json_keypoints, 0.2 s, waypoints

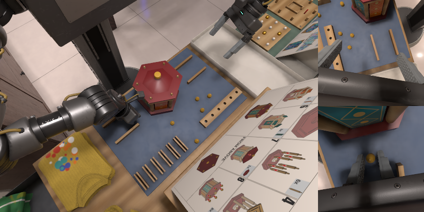R 417 -111 26, -1 31 -95, 100 0 -1, 27. L 493 251 230, -15 -54 -83, -88 45 -13, 110. Base. Camera 666 -186 703, -28 23 -93, 67 74 -1
{"right": {"points": [418.1, -148.0, 139.8, 394.0, -111.2, 25.7, 440.5, -111.0, 25.5]}, "left": {"points": [511.9, 315.9, 329.2, 435.9, 280.4, 221.6, 550.9, 222.2, 238.0]}, "base": [0.0, 0.0, 0.000]}

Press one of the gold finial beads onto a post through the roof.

{"right": {"points": [418.0, -147.6, 139.7, 407.3, -110.8, 25.6, 427.3, -110.7, 25.5]}, "left": {"points": [511.8, 315.8, 329.2, 435.8, 280.4, 221.6, 550.8, 222.1, 238.0]}}
